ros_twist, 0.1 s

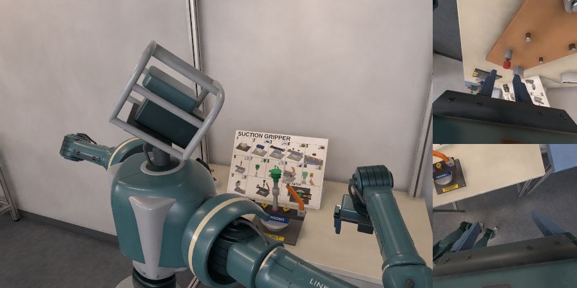R 399 -300 1104, 34 18 -92, 47 -88 1, 110. L 312 414 907, 53 -46 -71, 66 75 0, 36. Base. Camera -257 -634 1644, 52 76 -39, 81 -59 -6

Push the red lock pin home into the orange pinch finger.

right_twist: {linear: {x: 0.000, y: 0.000, z: 0.000}, angular: {x: 0.00, y: 0.00, z: 0.00}}
right_gripper: {position: 0.110}
left_twist: {linear: {x: 0.001, y: 0.000, z: -0.069}, angular: {x: 0.00, y: 0.00, z: 0.00}}
left_gripper: {position: 0.036}
cmd_vel: {linear: {x: 0.000, y: 0.000}, angular: {z: 0.00}}
